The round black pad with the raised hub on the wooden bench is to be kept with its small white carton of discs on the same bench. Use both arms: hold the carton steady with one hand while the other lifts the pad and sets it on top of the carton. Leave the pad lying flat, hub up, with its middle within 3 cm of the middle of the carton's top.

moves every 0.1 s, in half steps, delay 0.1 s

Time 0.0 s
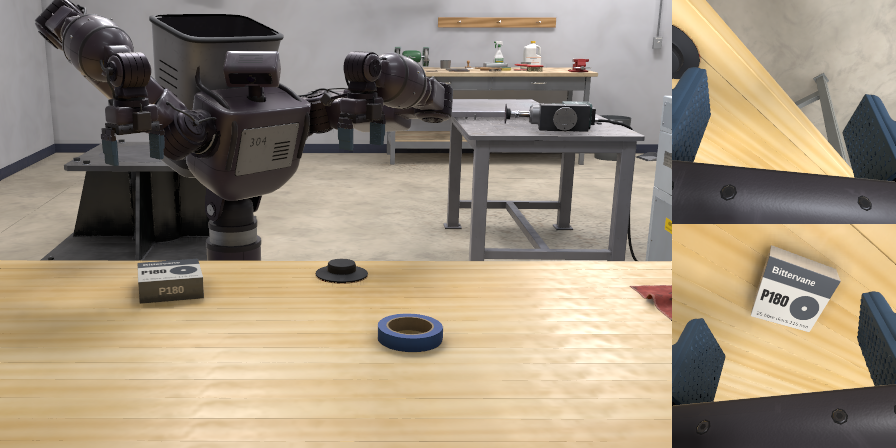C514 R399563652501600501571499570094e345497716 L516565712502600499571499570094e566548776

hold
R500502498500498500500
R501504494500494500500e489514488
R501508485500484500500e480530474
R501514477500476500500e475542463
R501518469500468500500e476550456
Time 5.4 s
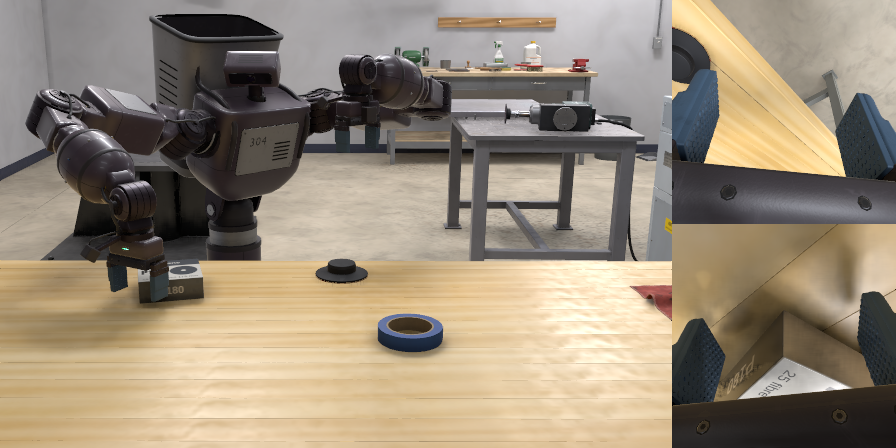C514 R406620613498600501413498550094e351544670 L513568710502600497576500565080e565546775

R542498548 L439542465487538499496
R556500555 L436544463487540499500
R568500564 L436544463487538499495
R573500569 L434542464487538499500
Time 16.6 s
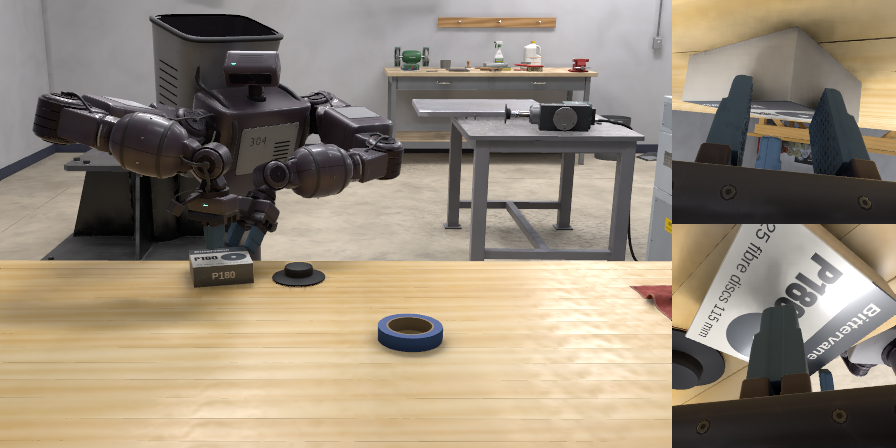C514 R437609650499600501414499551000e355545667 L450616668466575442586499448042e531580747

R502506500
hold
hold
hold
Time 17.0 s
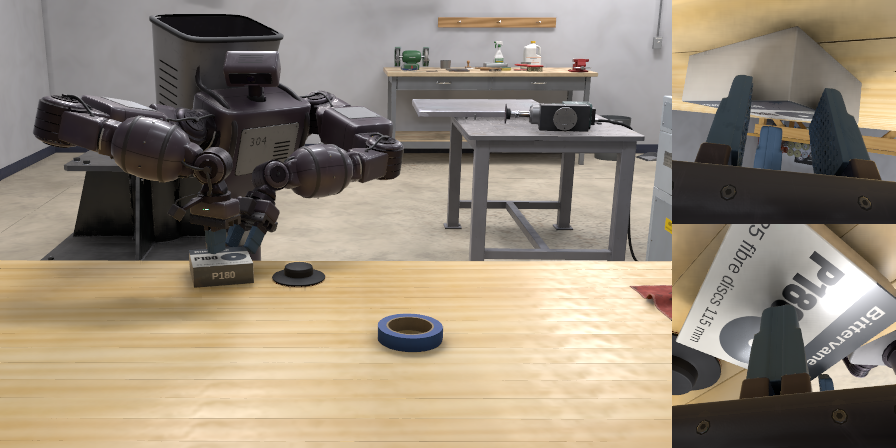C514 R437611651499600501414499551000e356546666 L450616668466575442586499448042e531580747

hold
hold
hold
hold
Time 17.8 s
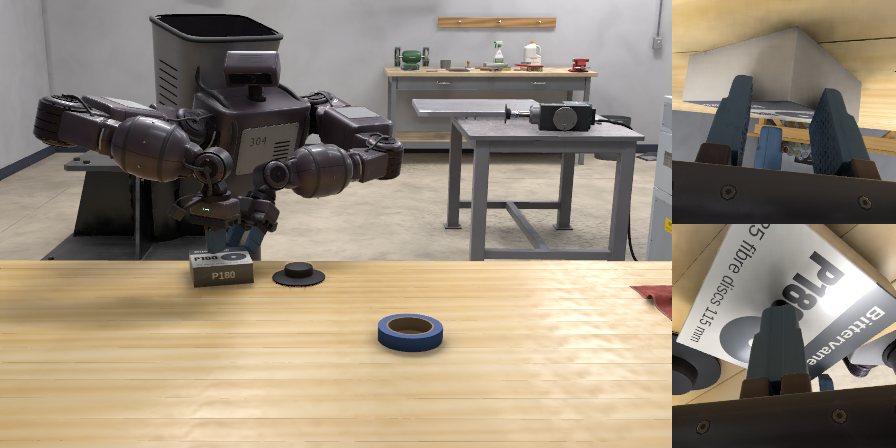C514 R437611651499600501414499551000e356546666 L450616668466575442586499448042e531580747

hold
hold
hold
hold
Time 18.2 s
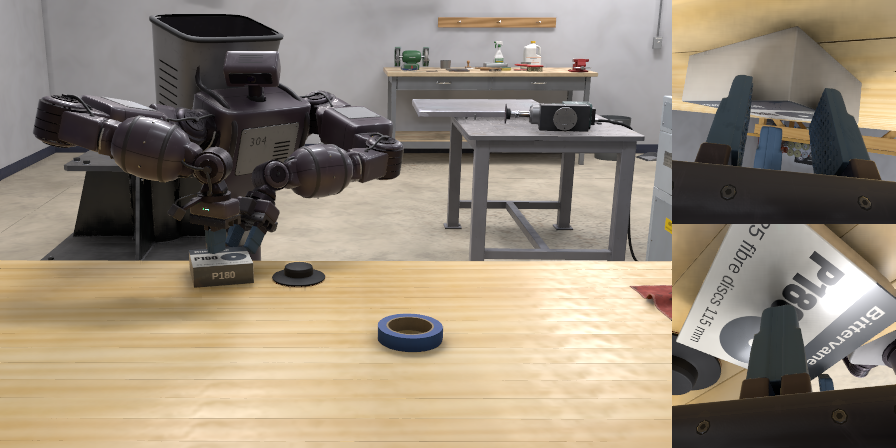C514 R437611651499600501414499551000e356546666 L450616668466575442586499448042e531580747

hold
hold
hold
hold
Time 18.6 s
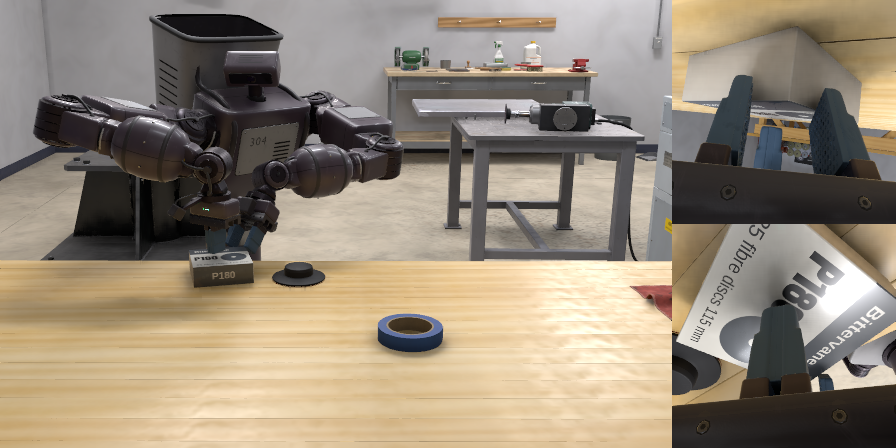C514 R437611651499600501414499551000e356546666 L450616668466575442586499448042e531580747

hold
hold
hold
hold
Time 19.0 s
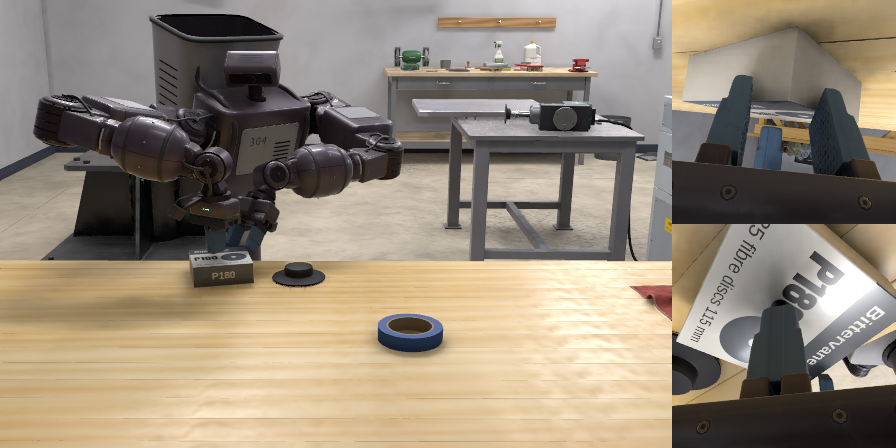C514 R437611651499600501414499551000e356546666 L450616668466575442586499448042e531580747

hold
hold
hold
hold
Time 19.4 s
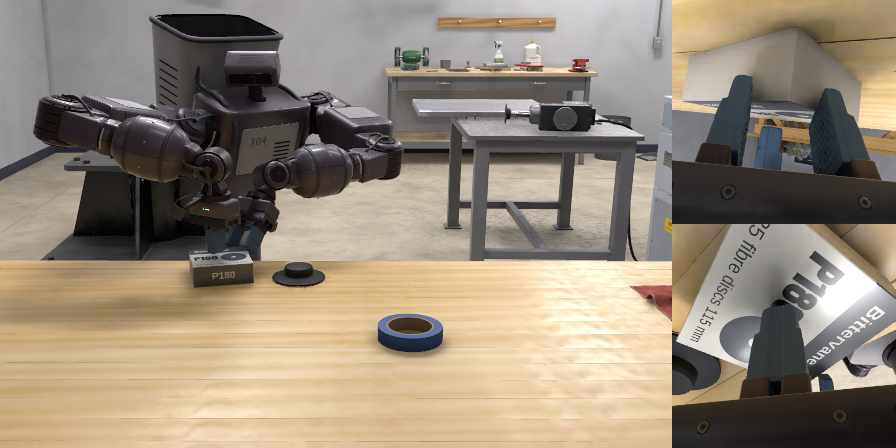C514 R437611651499600501414499551000e356546666 L450616668466575442586499448042e531580747

R513494495500500500540
R529488491500500500540e523514484
R558480485500500500540e544530469
R581478477500500500540e566546458
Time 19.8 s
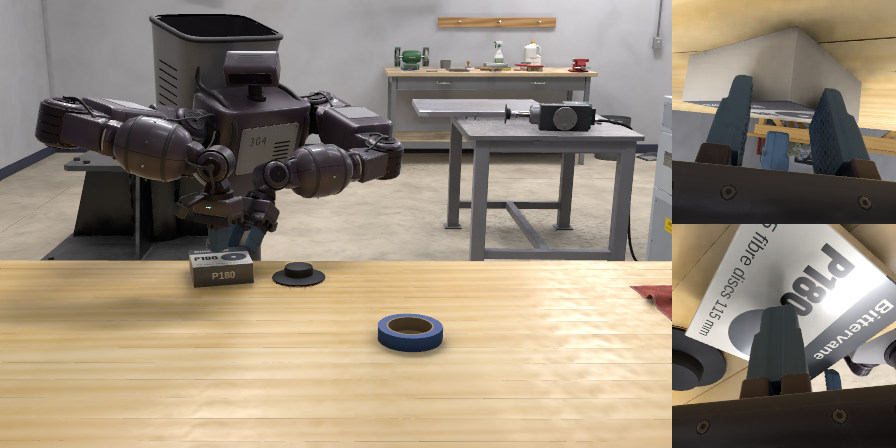C514 R440609650499600501414499551000e358548665 L450616668467575442586499449042e531580747

R600484471500500500540e587560451
R608498469500500500540e600562454
R608510469500500500540e604556462
R598512469498500500540e597544474
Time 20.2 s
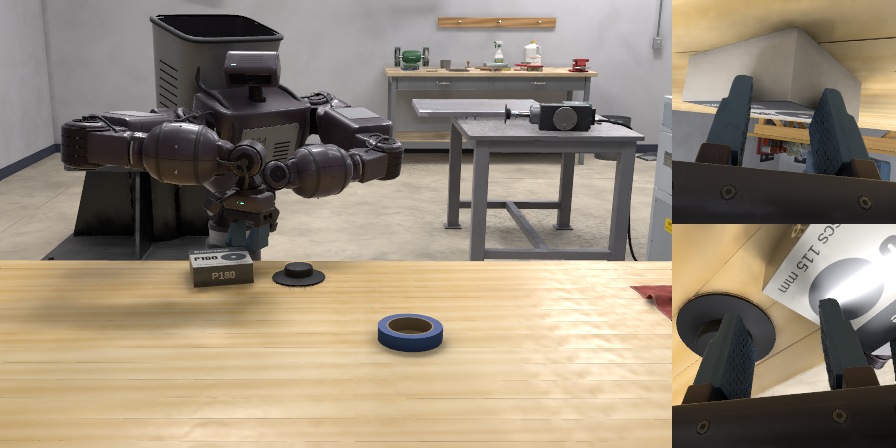C514 R458607645499600501414498551053e374559656 L450616668466575442586499449042e532580747

R571512478
R548508485
R521504493
hold
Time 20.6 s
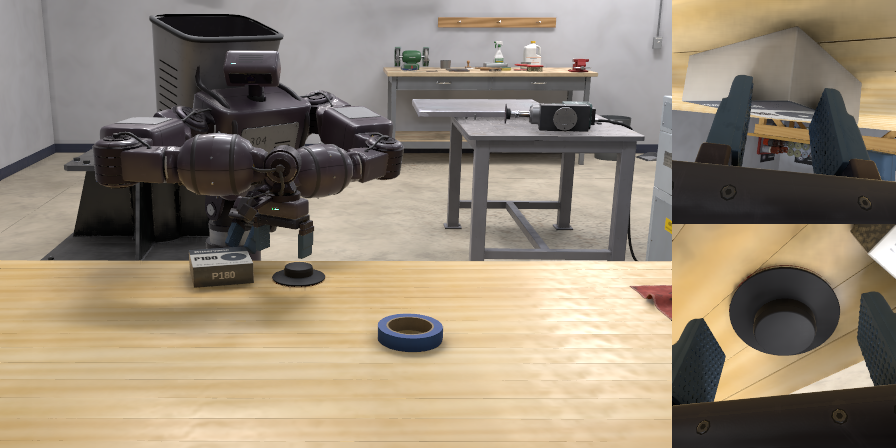C514 R474608641498600501414498551093e390565652 L450616668466575442586499448042e531580747

hold
hold
hold
hold
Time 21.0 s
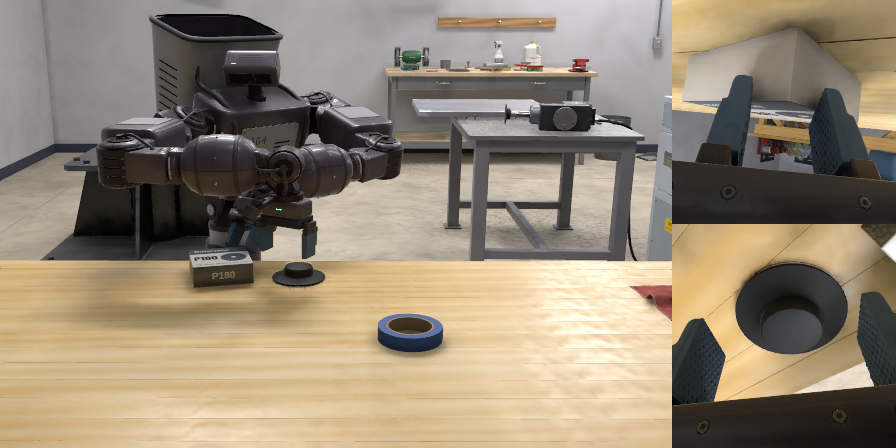C514 R475608640498600500414499551093e391566652 L450616668466575442586499448042e531580747

hold
R497502497
hold
hold
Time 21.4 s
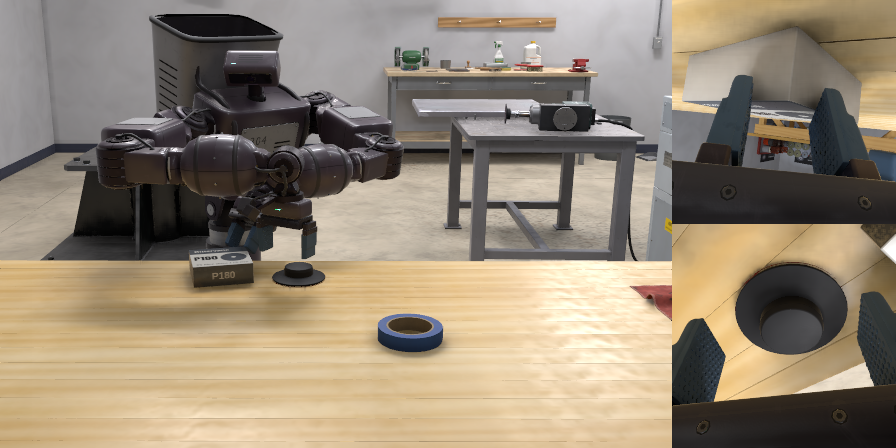C514 R475608640498600500414499551093e391566652 L450616668466575442586499448042e531580747

hold
hold
hold
hold
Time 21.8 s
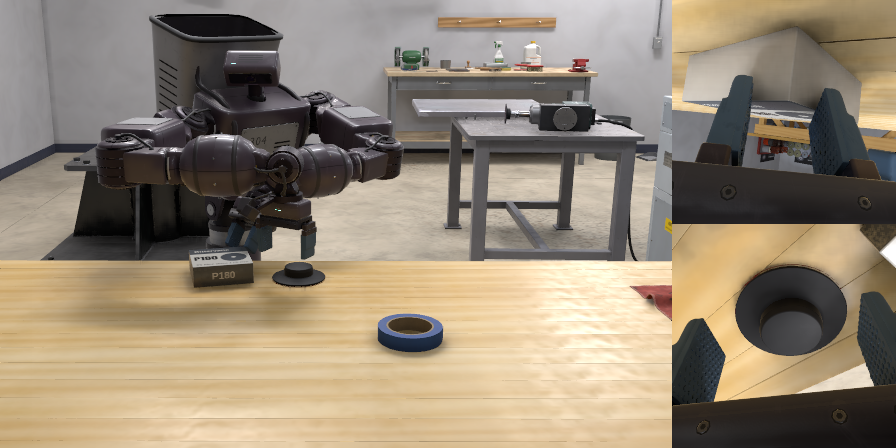C514 R475609640498600500414499551093e390566652 L450616668466575442586499448042e531580747

hold
hold
hold
hold
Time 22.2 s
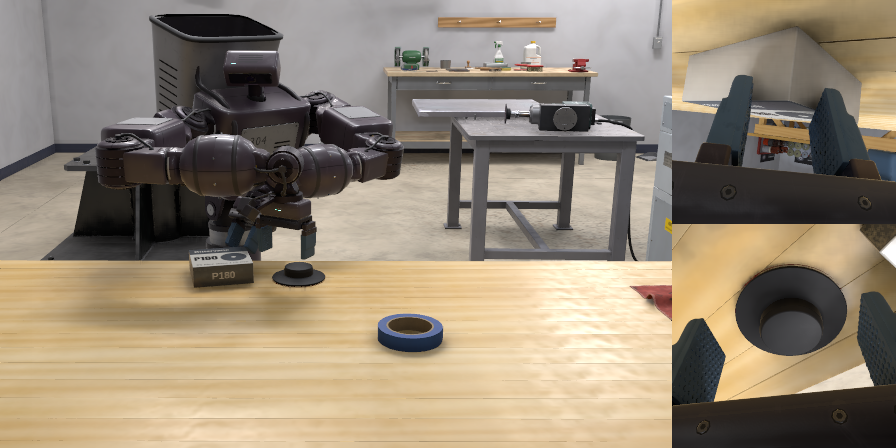C514 R475609640498600500414499551093e390566652 L450616668466575442586499448042e531580747

hold
R506508507
R512516518
R522530534
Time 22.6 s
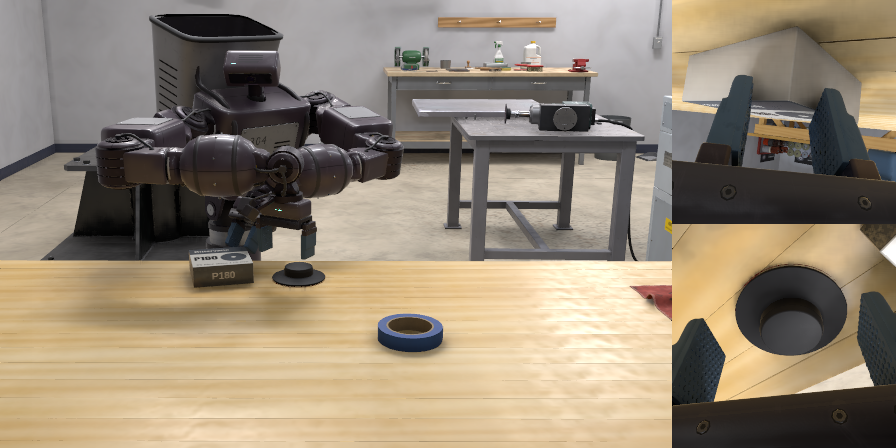C514 R475609641499600500414499551093e391566652 L450616668466575442586499448042e531580747

R524538542
R521544536
R513544522
R507540511
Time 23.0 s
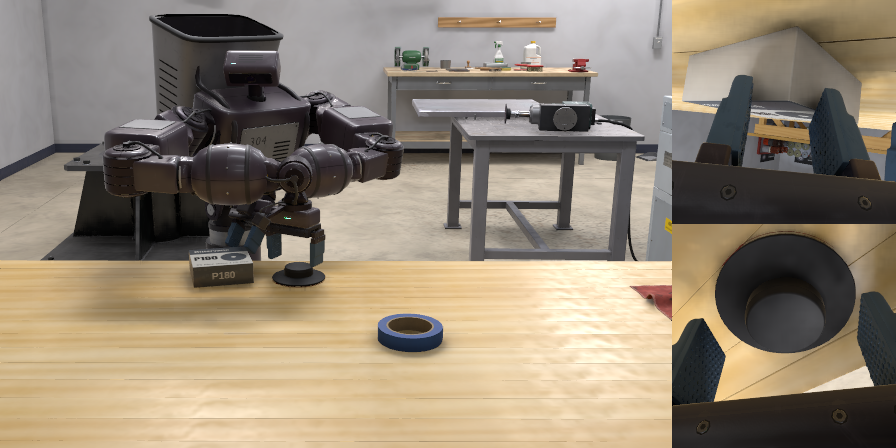C514 R479616648498600500414498551093e394570652 L450616668466575442586499448042e531580747

R503532503
R500516500
hold
R500502500
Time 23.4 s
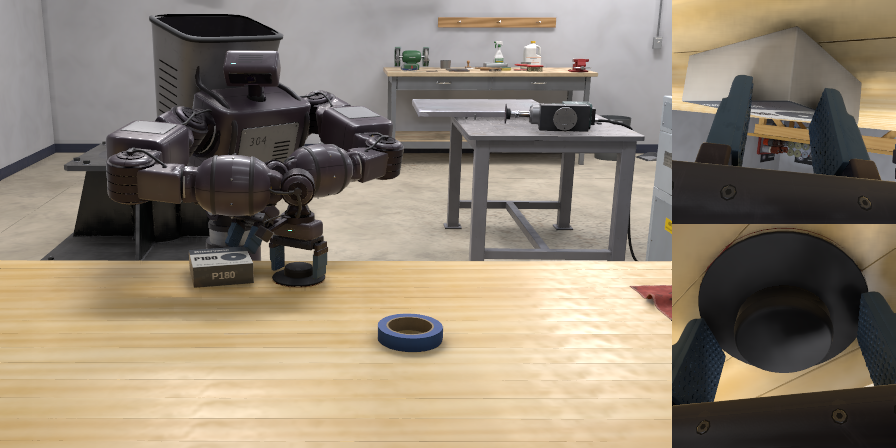C514 R480622649498600500414499551093e395573652 L450616668466575442586499448042e531580747

R500502498502500500460
R500502498502500500460
R500500498500500500460
hold
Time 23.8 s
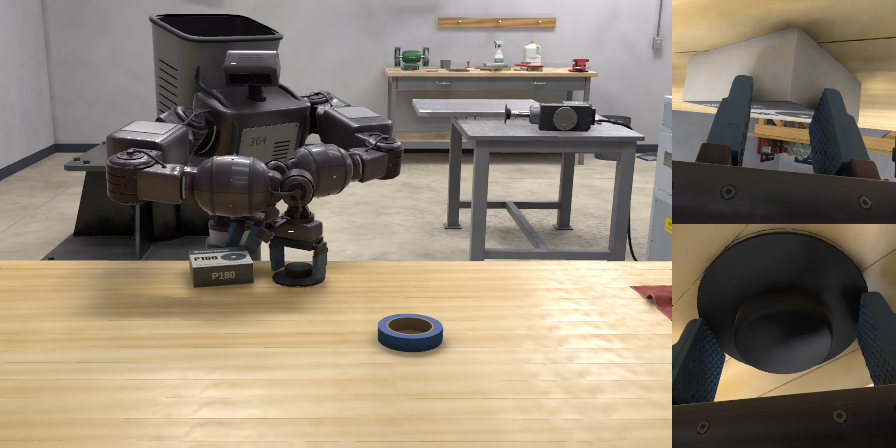C514 R480622649499600501414498551093e395574652 L450616668466575442586499448042e531580747

R500502500500500500460
R500502500500500500460
R500502500500500500490
R500502500500500500490
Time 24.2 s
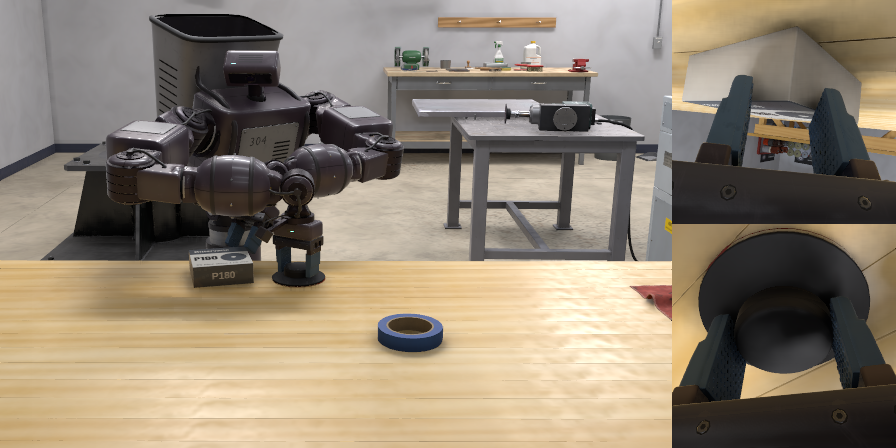C514 R480622649499600500414499551059e395574652 L450616668466575442586499448042e531580747

R500500500500500500490
R500494498
R500482498
R498460498
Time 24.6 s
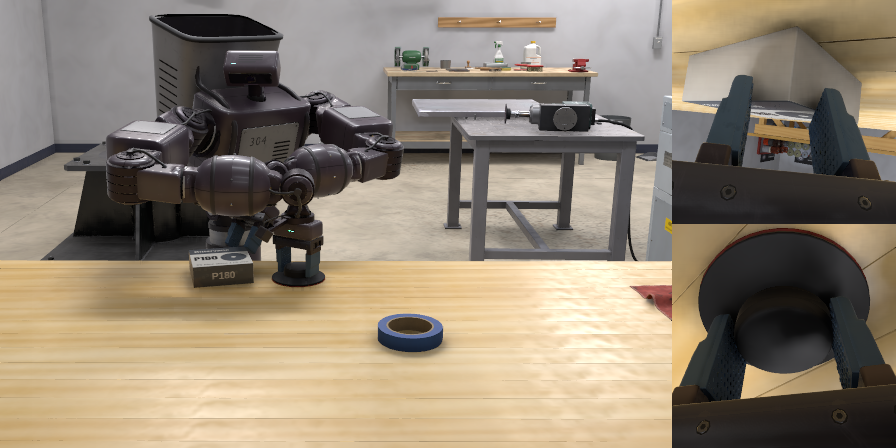C514 R480622650498600500414498551059e395573652 L450616668466575442586499448042e531580747

R498444498
R499434496
R500436498e500466498
R500450498
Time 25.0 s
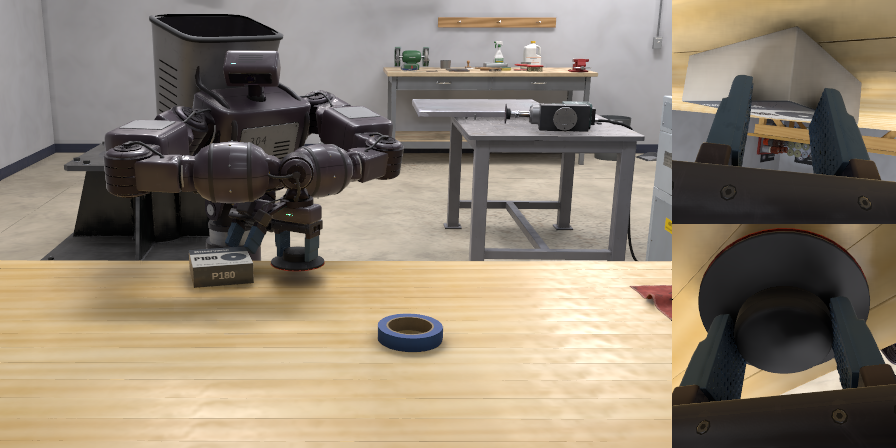C514 R480612649499600500414499551059e395569652 L450616668466575442586499448042e531580747

R500468498
R500488498
R500496498
hold
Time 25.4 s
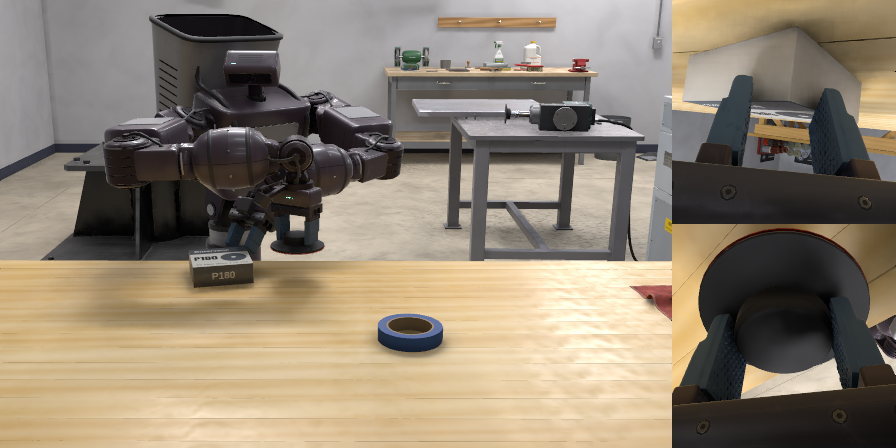C514 R480604649499600500414499551059e395565651 L450616668466575442586499448042e531580747

hold
hold
hold
R502500500
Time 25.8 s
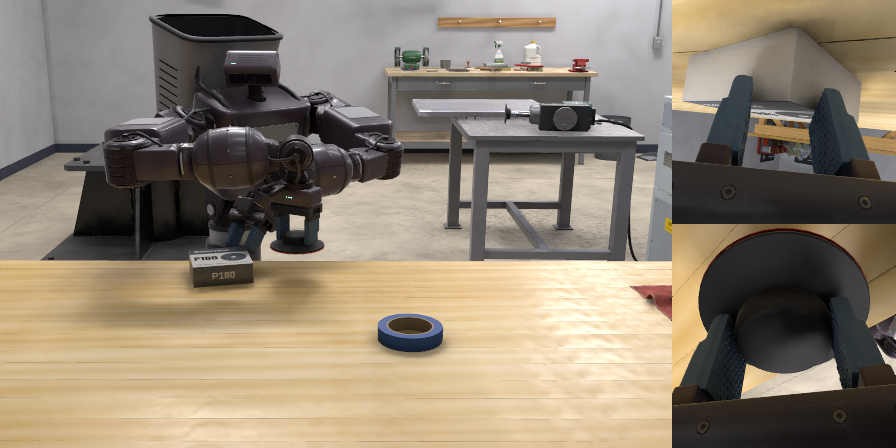C514 R480604649499600500414499551059e395565651 L450616668466575442586499448042e531580747

hold
hold
hold
hold
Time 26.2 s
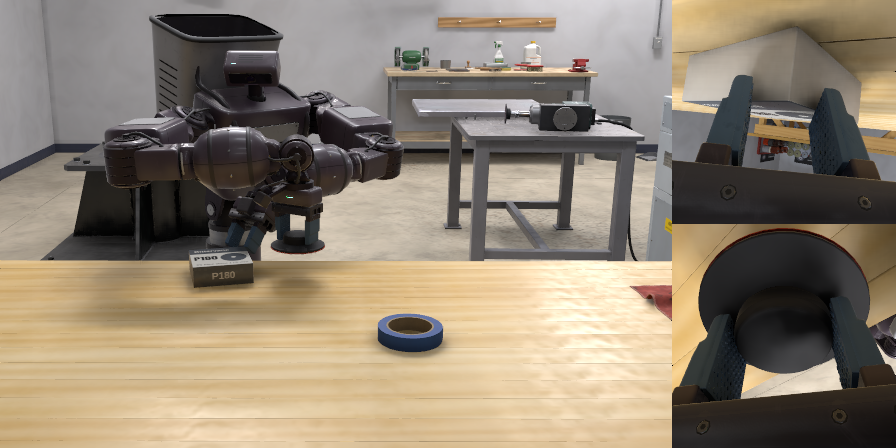C514 R480604649499600500414499551059e395565651 L450616668466575442586499448042e531580747

hold
hold
hold
R488500494
